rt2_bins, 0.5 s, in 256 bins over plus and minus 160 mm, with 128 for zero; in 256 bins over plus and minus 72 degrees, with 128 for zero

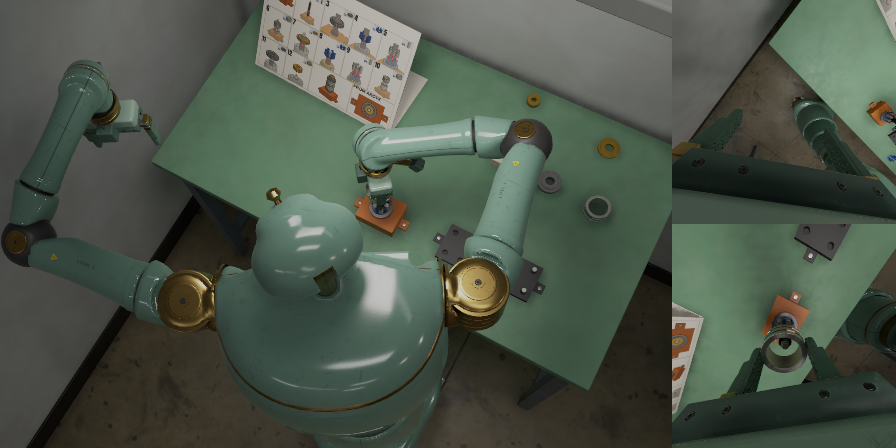R 365 -76 1021, 0 0 -100, -99 -15 0, 57. L 394 419 1250, 0 0 -100, 0 -100 0, 110. Base. Camera -265 -117 2548, 34 8 -94, 0 -100 -9

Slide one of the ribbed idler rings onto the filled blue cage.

0 129 128 93 128 128 128 145 128 128 128 128 128 128 0 128 128 128
